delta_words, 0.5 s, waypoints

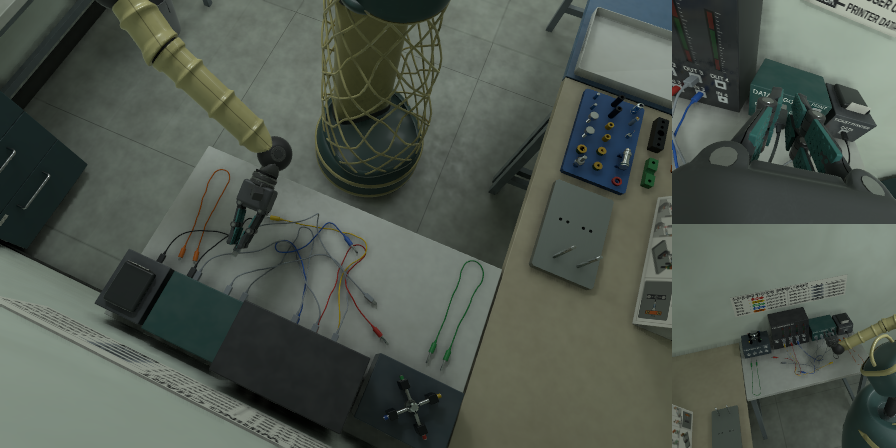R -221 991 298, -38 33 -86, -91 0 40, 15. Base. Camera 1175, 2 95 32, 100 -2 0

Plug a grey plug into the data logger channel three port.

R left 59 down 86 near 14 tipaway 0 close 8 B500500500
